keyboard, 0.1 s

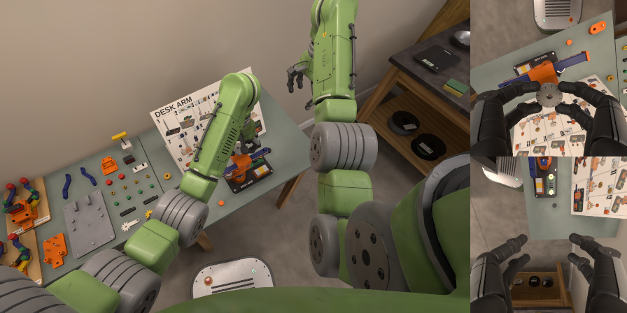R 216 529 517, 1 100 0, -50 0 86, 66, tips 19 -41 146, 18 41 147, -18 41 146, -18 -41 146. L 9 632 381, 0 100 -1, -99 -1 -14, 24, tips 19 20 131, 18 -19 131, -18 -17 130, -18 18 130. Base. Camera 867, 0 87 49, 100 0 0

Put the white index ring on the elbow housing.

L> x15
